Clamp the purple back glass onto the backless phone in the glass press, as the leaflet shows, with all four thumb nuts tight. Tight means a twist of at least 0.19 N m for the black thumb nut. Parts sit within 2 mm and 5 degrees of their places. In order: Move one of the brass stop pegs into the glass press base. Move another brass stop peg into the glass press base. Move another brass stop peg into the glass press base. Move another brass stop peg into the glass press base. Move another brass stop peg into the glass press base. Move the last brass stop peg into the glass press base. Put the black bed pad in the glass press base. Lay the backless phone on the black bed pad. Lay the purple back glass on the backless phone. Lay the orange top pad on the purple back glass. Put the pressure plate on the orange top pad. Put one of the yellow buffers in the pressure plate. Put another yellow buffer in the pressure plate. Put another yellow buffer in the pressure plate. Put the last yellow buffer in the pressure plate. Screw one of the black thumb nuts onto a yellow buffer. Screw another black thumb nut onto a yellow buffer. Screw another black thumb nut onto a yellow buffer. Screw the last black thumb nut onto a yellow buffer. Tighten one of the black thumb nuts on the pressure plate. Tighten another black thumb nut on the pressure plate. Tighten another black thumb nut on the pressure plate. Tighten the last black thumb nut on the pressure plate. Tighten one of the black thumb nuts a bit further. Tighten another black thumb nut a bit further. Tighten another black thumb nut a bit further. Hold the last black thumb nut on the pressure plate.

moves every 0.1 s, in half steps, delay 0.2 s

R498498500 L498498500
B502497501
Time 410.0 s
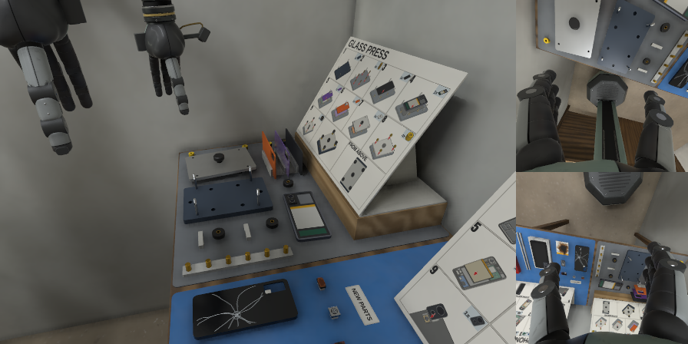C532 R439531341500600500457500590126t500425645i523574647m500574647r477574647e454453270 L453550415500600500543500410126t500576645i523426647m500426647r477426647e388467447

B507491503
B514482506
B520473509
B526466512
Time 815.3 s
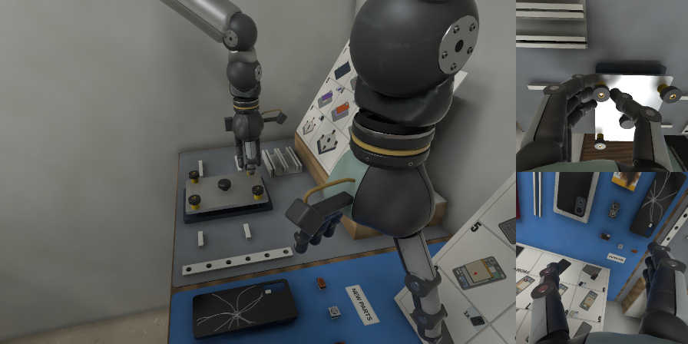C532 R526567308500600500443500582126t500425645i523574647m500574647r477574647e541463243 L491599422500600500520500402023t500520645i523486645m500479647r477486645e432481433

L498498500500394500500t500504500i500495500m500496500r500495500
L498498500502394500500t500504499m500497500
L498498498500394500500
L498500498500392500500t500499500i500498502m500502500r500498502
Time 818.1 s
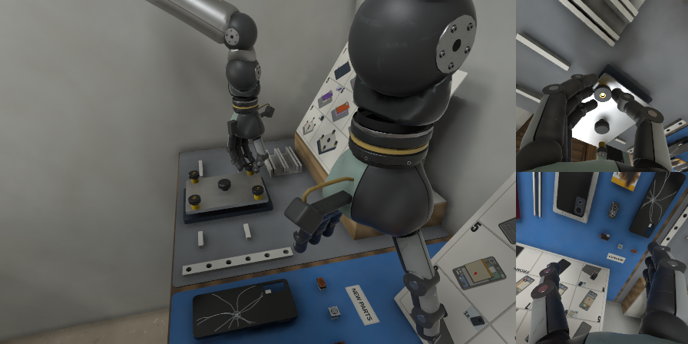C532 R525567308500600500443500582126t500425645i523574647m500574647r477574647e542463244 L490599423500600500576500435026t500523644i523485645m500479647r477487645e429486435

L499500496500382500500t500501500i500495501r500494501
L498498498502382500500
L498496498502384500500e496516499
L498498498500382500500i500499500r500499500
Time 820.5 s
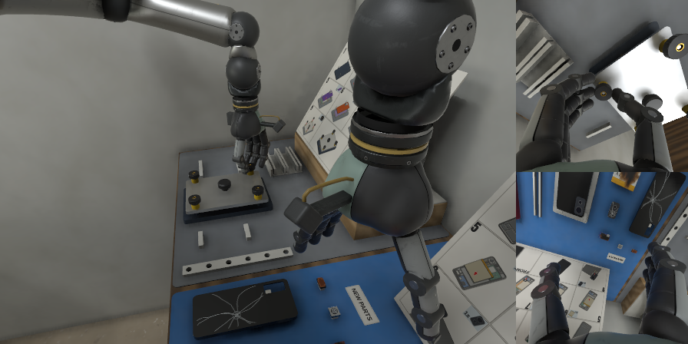C532 R525567308500600500443500582126t500425645i523574647m500574647r477574647e542463244 L491598423500600499451499413023t500524645i523482646m500483647r477481646e423501436

L497500495502532500500t500487497i500503499m500506498r500503499
L497502495502566498500t500478492i500507497m500511496r500507497
L499500496500584498500t500476489i500510496m500514494r500510496
L500500498500590500500t500479491m500516494
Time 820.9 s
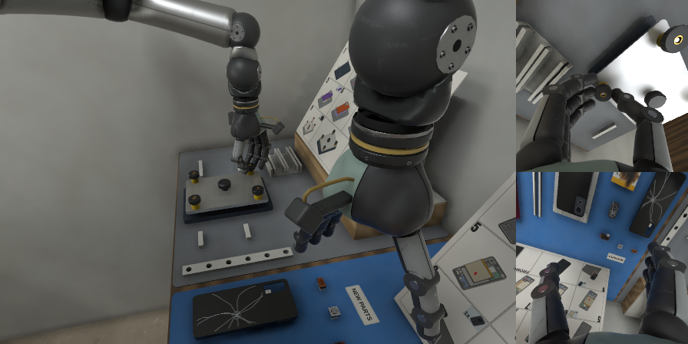C532 R525567308500600500443500582126t500425645i523574647m500574647r477574647e542463244 L491599423500600500437500423020t500521644i523485646m500483647r477484646e424501436

L502500498500592500500t500479491i500506498m500519493r500506498e513482497
L504498499500590500500t500481492m500520493
L504498499500590500500t500481492
L504498499500590500500
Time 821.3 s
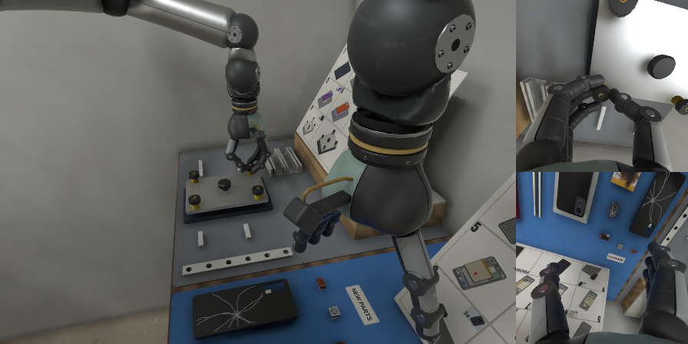C532 R525567308500600500443500582126t500425645i523574647m500574647r477574647e542463244 L490599423500600500402500479019t500518643i523494642m500481647r477493642e424499436

L503498497500592500500
L503498497498588500500e511480496
L503498497498588500500
L503498495500590500500
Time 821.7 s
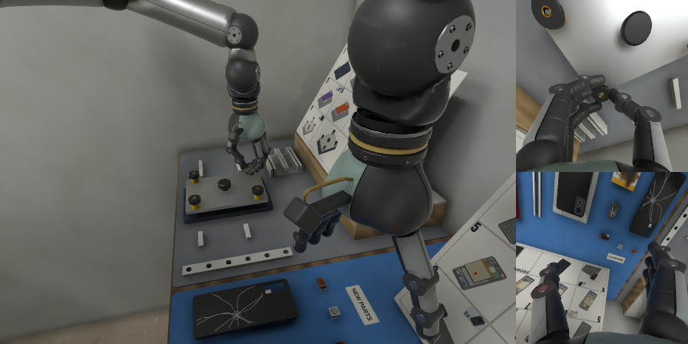C532 R525567308500600500443500582126t500425645i523574647m500574647r477574647e542463244 L490599423500600500410500545019t500518643i523496642m500481647r477494642e425496436

L503498495500590500500
L501498494500590500500e516480493
L501498494500590500500
L499498494500590500500
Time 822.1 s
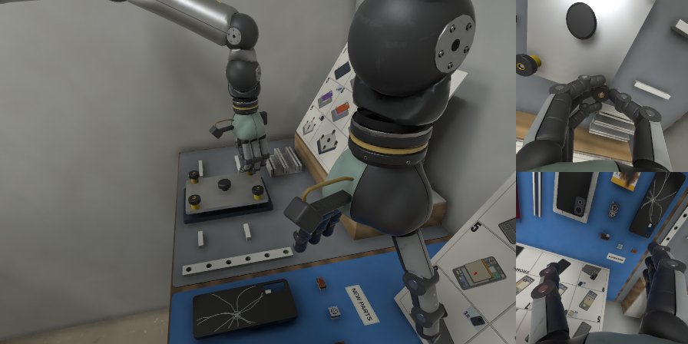C532 R525567308500600500443500582126t500425645i523574647m500574647r477574647e542463244 L491599423500600500458500591019t500518643i523496642m500481647r477494642e427492436

L499498494500590500500
L499500494500590500500e516478493
L499500494500592500500
L497498493500592500500
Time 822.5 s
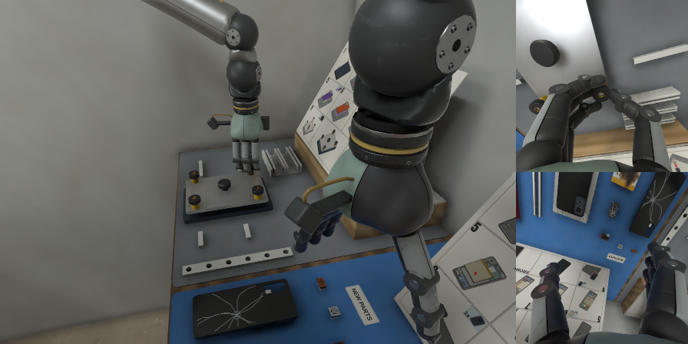C532 R525567308500600500443500582126t500425645i523574647m500574647r477574647e542463244 L491599423500600500524500597019t500518643i523496642m500481647r477494642e429488435

L497498495500590500500m500521492e502500500
L495500495500592500500
L495500495500592500500e502502500
L495498495500592500500
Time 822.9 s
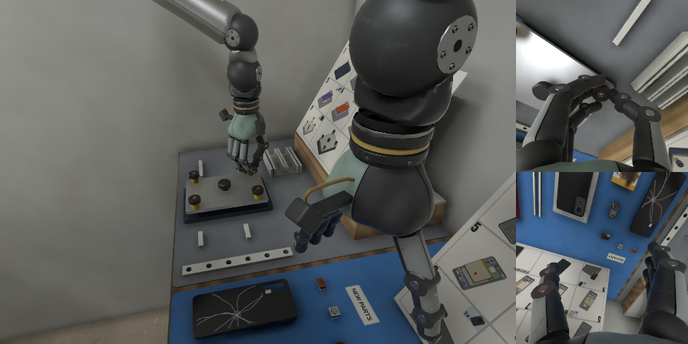C532 R526567308500600500443500582126t500425645i523574647m500574647r477574647e542462244 L491599423500600500574500567019t500518643i523496642m500481647r477494642e431484434

L495500497500590500500e505502497
L495500497500590500500e502506498
L494498499500570500500
L494500499500546500500
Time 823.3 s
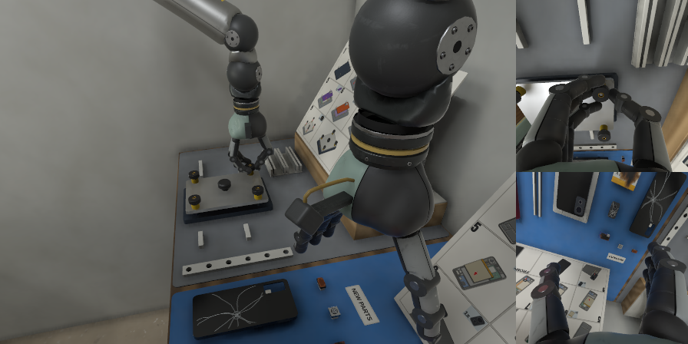C532 R526567308500600500443500582126t500425645i523574647m500574647r477574647e542463244 L491599422500600500600500497019t500518644i523496642m500481647r477494642e431484434

L498498500500482500500
hold
Li500501500m500523491r500501500
hold
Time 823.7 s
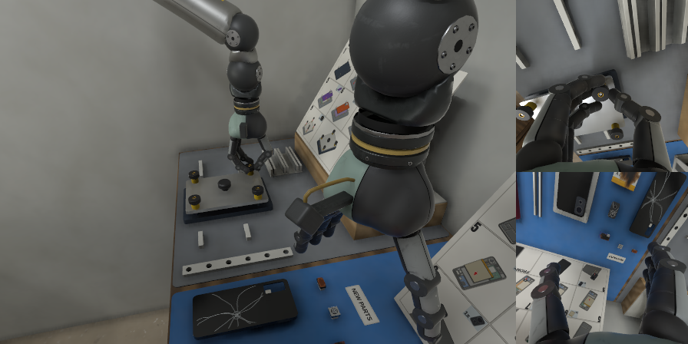C532 R526567308500600500443500582126t500425645i523574647m500574647r477574647e542463243 L491599422499600500599501486019t500517643i523496642m500480647r477494642e431484434

hold
L492498498500540498500
L490498500500582498500e493498503
L491498502500598500500e493506505
L493498503500592500500e498506502
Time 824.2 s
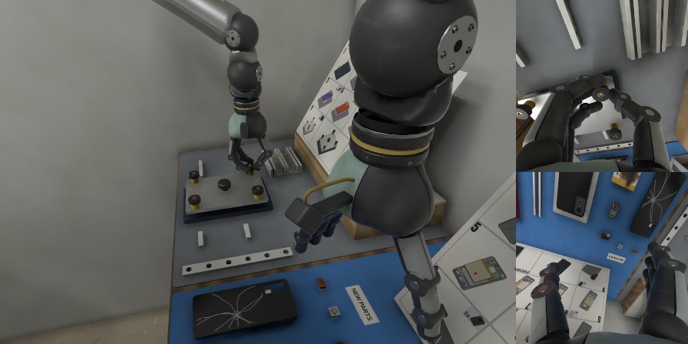C532 R526567308500600500443500582126t500425645i523574647m500574647r477574647e542463243 L491599422500600500597500475019t500518644i523496642m500480647r477495642e431484434

L493498503500560500500
Lt500479491i500501499m500524490
hold
hold
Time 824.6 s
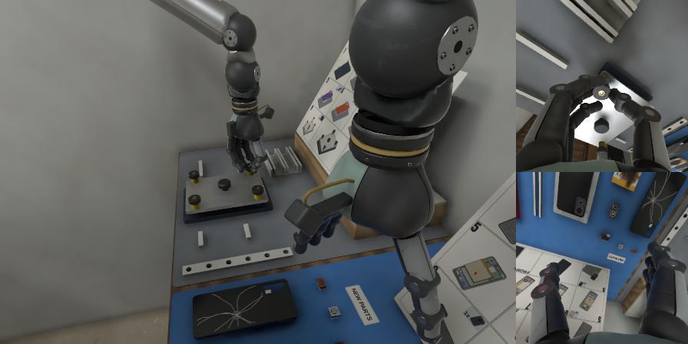C532 R525567307500600500443500582126t500425645i523574647m500574647r477574647e541463243 L490599422500600500566500425019t500518644i523496642m500481647r477495642e430484434

L498498500
Lt500480492i500500501
hold
hold
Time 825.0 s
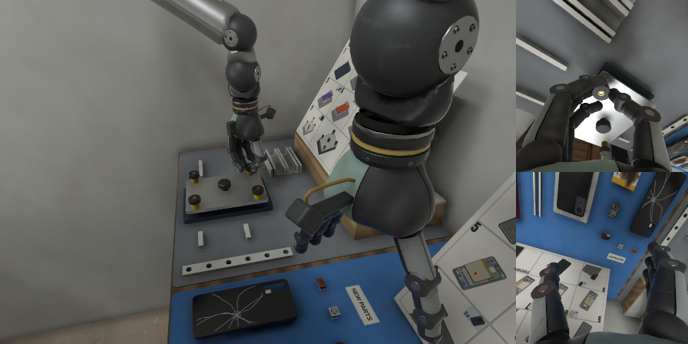C532 R526567308500600500443500582126t500425645i523574647m500574647r477574647e541463243 L490599422500600500565500424019t500517644i523497641m500481647r477495642e430484434

L498498500
hold
Li500501499m500526489
hold
Lt500482492m500522491
Lt500491497m500512496
Lt500501500i500499501m500501500
Lm500499500r500499500
Lt500501500i500498501
Li500498500r500498500
Lt500501499i500497500m500499499r500497500
Lt500505499i500493501m500495499r500493501
Lt500511500i500483503m500492499r500485503
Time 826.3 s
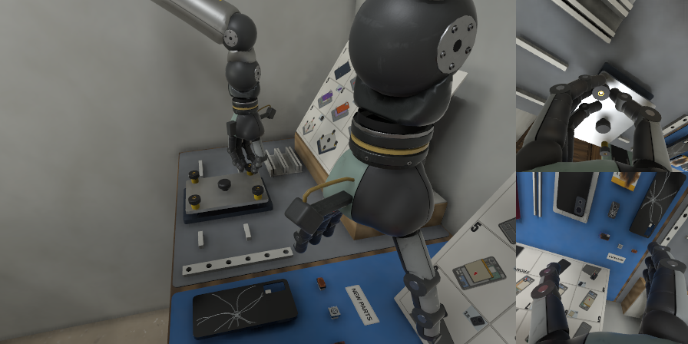C532 R526567308500600500443500582126t500425645i523574647m500574647r477574647e541463243 L490599422500600500565500424023t500519644i523496642m500478648r477494642e430484434

Lt500511501i500481504m500494500r500483504
Lt500507501i500484503m500498500r500486504
Lt500502501r500491502
Li500495501
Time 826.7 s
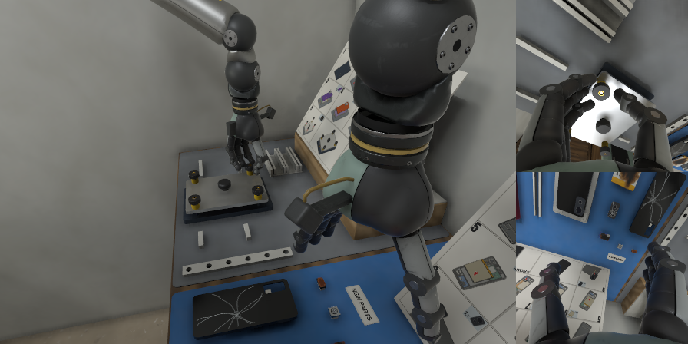C532 R525567308500600500443500582126t500425645i523574647m500574647r477574647e541463243 L490599422500600500565500424038t500528644i523480645m500472647r477480645e430484434

L498494500
L497488503
L497482503r500499500
L496478501
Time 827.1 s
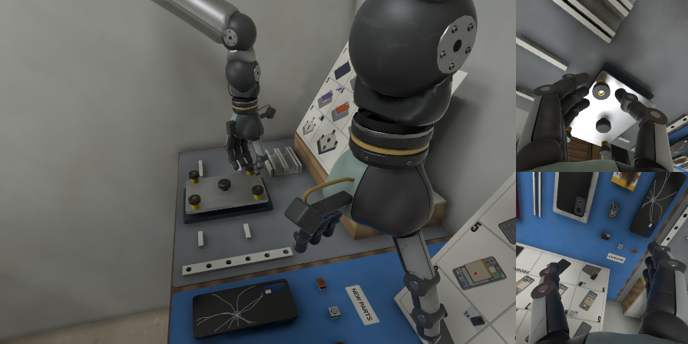C532 R526567308500600500443500582126t500425645i523574647m500574647r477574647e541463243 L490598422500600500565500424038t500529645i523474647m500472647r477474646e430484434

L493478494500482500500
L488480487500454500500
L482484480500426500500
L475488472500402500500
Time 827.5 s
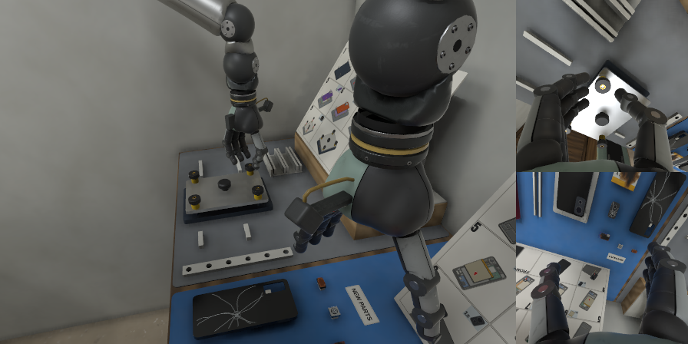C532 R525567308500600500443500582126t500425645i523574647m500574647r477574647e541463243 L489594422500600500572500431038t500529645i523473647m500472647r477473646e428482435

L472492469500390500500e482514508
L472492471500388500500
L474492470500388500500
L472496469500388500500
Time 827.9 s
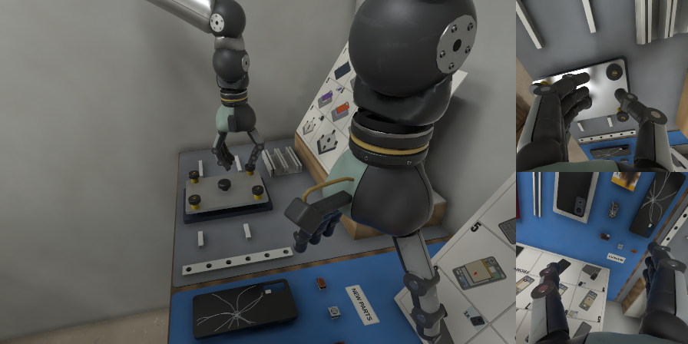C532 R525567308500600500443500582126t500425645i523574647m500574647r477574647e541463243 L484592416500600500600500497038t500529645i523473647m500472647r477473646e423484437

L472496469500388500500e487518503
Re500500502 L472498471500388500500e491514504
L472498469500390502500e493516505
Re502500502 L472500467500386502500e493516503
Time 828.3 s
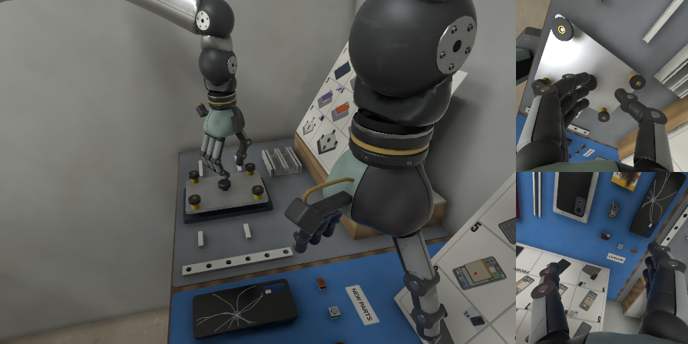C532 R525567308500600500443500582126t500425645i523574647m500574647r477574647e542463243 L479591410501600500569499572038t500529645i523473647m500473647r477473646e419488439

L472500467500388500500e493514503
L472498469500388500500e495508503
L470498469500388500500e498496502
L472498469500388500500e498496502
